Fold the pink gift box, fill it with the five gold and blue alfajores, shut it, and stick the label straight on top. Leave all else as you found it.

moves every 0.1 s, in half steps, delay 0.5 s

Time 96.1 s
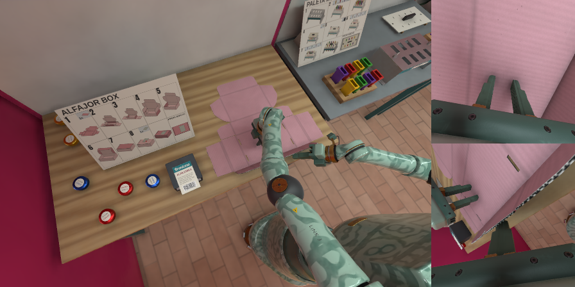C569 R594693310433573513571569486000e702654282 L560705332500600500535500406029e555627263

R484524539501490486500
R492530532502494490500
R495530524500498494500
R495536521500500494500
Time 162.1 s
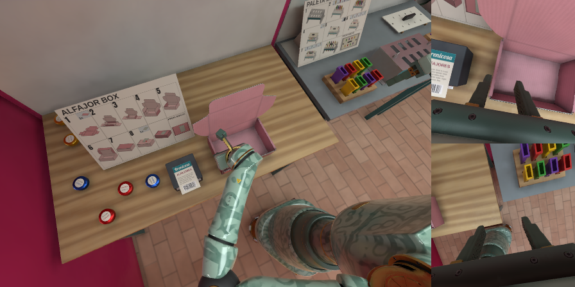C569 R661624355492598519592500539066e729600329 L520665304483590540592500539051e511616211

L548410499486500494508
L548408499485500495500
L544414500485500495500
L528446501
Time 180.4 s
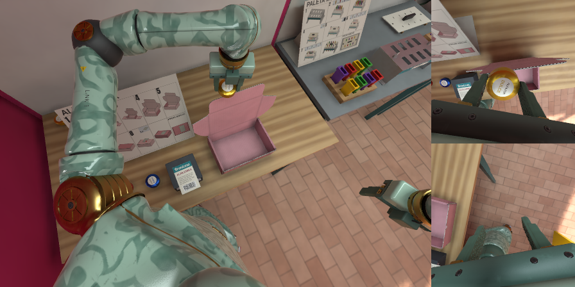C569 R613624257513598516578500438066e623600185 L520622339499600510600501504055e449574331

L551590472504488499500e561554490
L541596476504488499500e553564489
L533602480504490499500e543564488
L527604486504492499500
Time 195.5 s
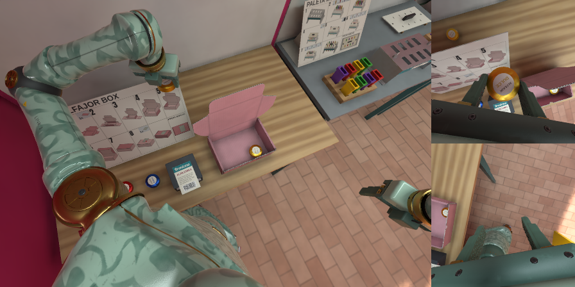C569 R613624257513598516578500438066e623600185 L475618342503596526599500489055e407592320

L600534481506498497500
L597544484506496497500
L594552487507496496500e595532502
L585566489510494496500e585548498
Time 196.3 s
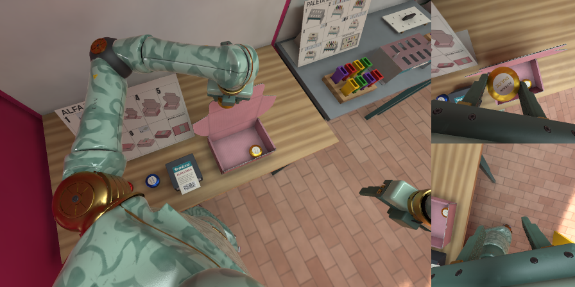C569 R613624257513598516578500438066e623600185 L520625333502595530600501491055e451587334

L538602506511494498500
L530604505511496498500
L521602505510496499500e518578472
L511596503507496499500e511572474
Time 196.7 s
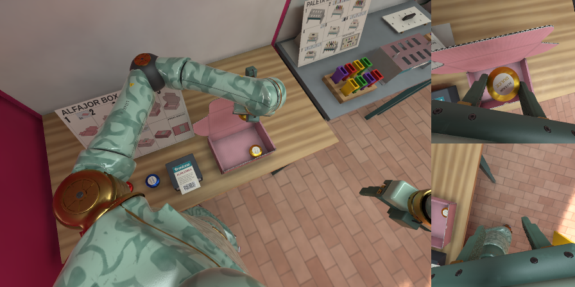C569 R613624257513598516578500438066e623600185 L537641331501593537600501496055e468597332

L504582502e502554479
L501548501
L497518503
hold
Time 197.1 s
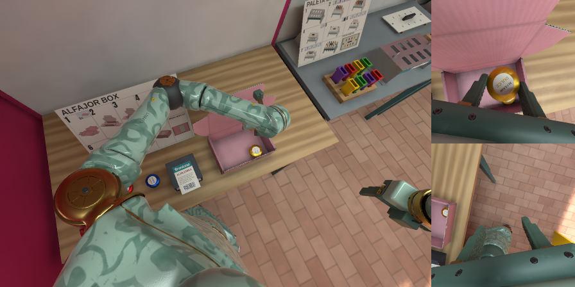C569 R613624257513598516578500438066e623600185 L546662332499589545600500501055e477612327

hold
hold
hold
L498530513494500500500
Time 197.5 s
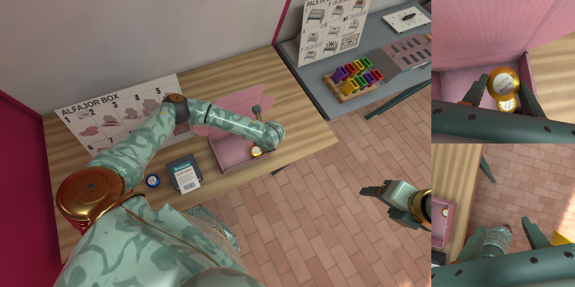C569 R613624257513598516578500438066e623600185 L549679332499588547600500503055e480623323

L499560525489500500500
L500572527489500500500
L502568523493500498500
L499562514496500498500
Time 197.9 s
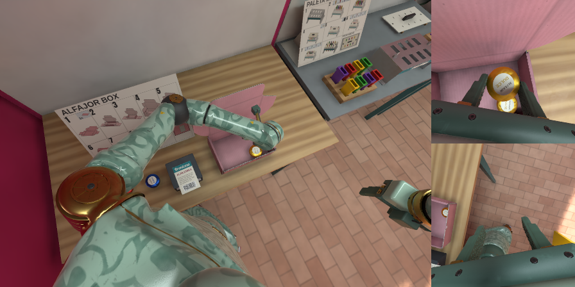C569 R613624257513598516578500438066e623600185 L548679332499588547600500503055e479624323

L498556510
L497544506
L499530501
L499514499
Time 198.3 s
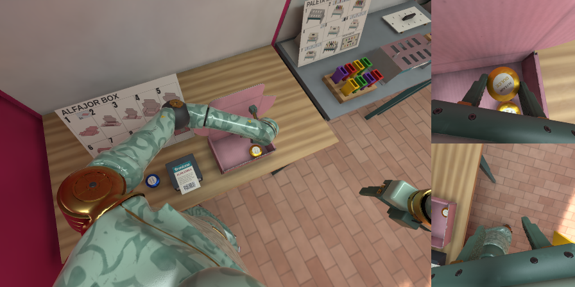C569 R613624257513598516578500438066e623600185 L548691337498591541600501503055e479628321

L497504500500500500515
L497502500500500500511
hold
hold
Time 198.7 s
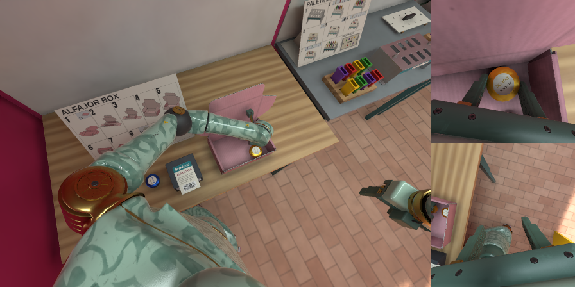C569 R613624257513598516578500438066e623600185 L548702339499592540600500503055e479633318

hold
hold
L500458494
L498416489e489466526
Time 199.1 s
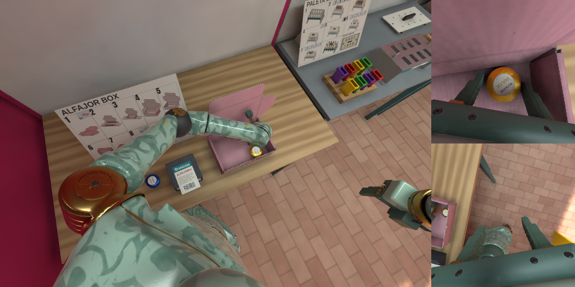C569 R613624257513598516578500438066e623600185 L548703339499592540600500503066e479634317

L499394484e490454531
L498394480497502500510e495452527
L496390481496504501500
L492390483493504501500
L488390484493506501500
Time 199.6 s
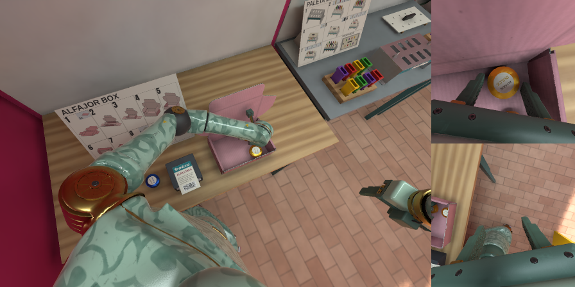C569 R613624257513598516578500438066e623600185 L548698338499592540600500503066e479633318

L484390485491508502500
L478390488489508502500
L472390490487508501500
L465392494487508501500
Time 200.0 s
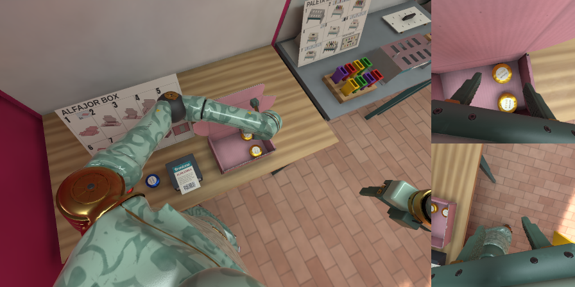C569 R613624257513598516578500438066e623600185 L548675334500592538600499501076e476623324

L456398500489506502500
L444404508489502502500e451436512
L434410517489496502500e443442509
L421426527491492502500e432450506
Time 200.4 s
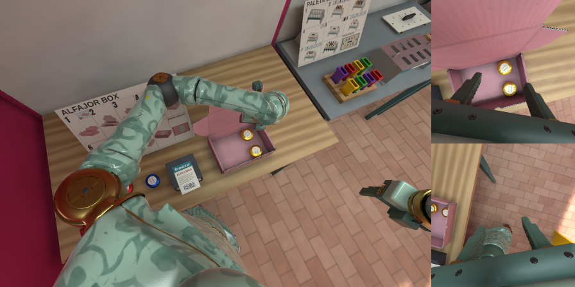C569 R613624257513598516578500438066e623600185 L544652331502595532600499495076e473609329

L411442536493488501500e416450501
L405460544496484501500e410462496
L403472549496482501500
L403484551496480501500
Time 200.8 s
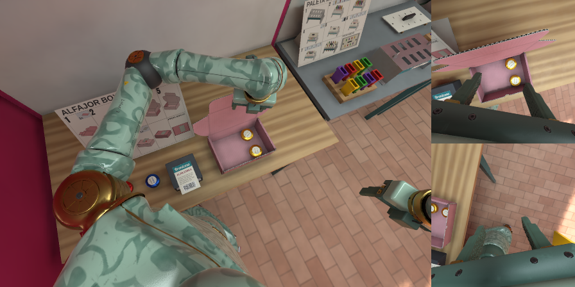C569 R613624257513598516578500438066e623600185 L534631332503597524600499492076e464594333

L402488553499480501500
L397496551499480501500
L398500548500482500500
L399506547500484500500
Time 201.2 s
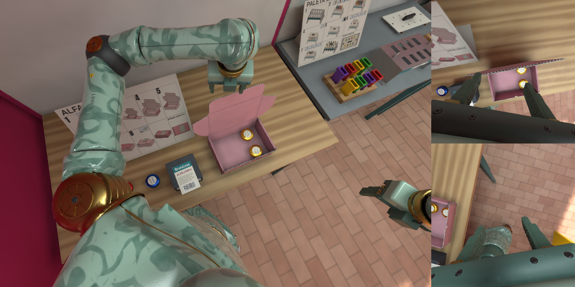C569 R613624257513598516578500438066e623600185 L515620340501598520600499501076e447584333

L401510546499484501500
L399518547499486501500
L399522544499488501500
L399526538499488501500
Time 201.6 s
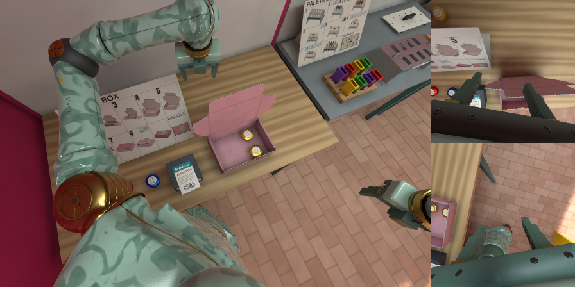C569 R613624257513598516578500438066e623600185 L494619351498598518599499515076e429584330

L402528536497490500500
L404532534497490500500
L404538532496490498500
L406544527496492498500
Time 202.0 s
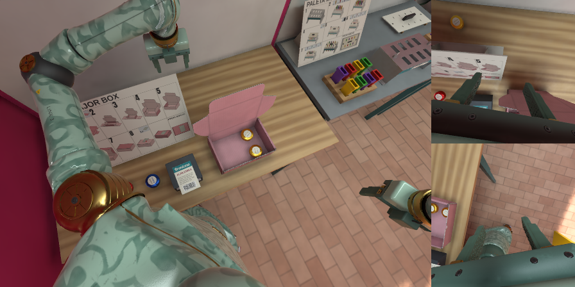C569 R613624257513598516578500438066e623600185 L472622362496598517597499526076e413588324

L407548526496494498500
L409552522494494497500
L411556519493496498500
L414562516493496498500
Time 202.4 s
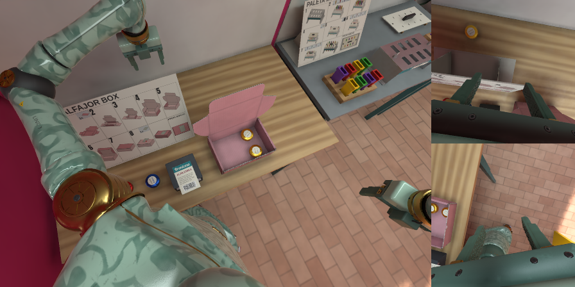C569 R613624257513598516578500438066e623600185 L451628369495599514594500533076e402591316

L419570518494496497500
L426576517493496495500
L430580516494498497500
L440586512494498497500
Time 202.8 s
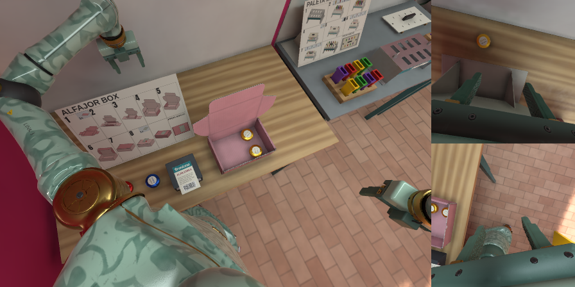C569 R613624257513598516578500438066e623600185 L431640375497600509593500538076e395593310

L452588509496498498500
L470586506
L486578502500500500500
L494548500
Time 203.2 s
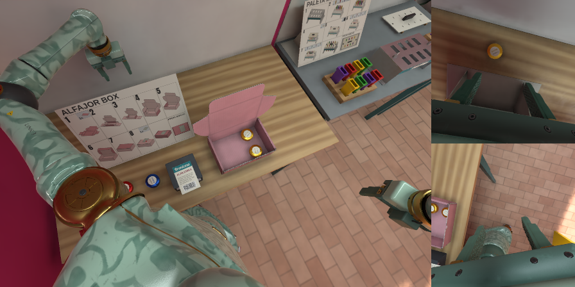C569 R613624257513598516578500438066e623600185 L414655379499600503591499540076e393594308

L501516499
hold
hold
hold
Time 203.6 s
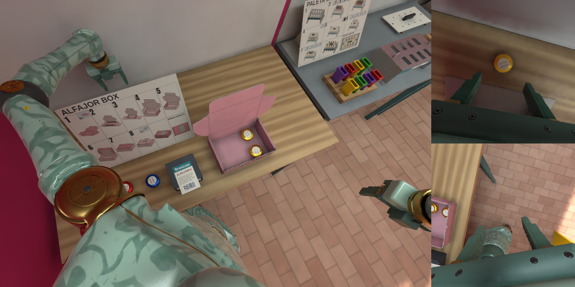C569 R613624257513598516578500438066e623600185 L404674380500600500591500541076e396597311

hold
hold
L503500500
hold
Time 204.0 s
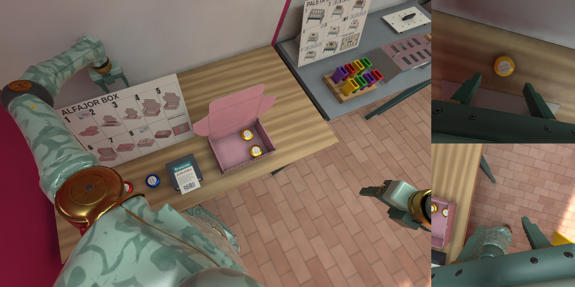C569 R613624257513598516578500438066e623600185 L404678380500600500591500541076e397598312

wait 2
L504546499
L510592499
L508602500
L504590502500500500500
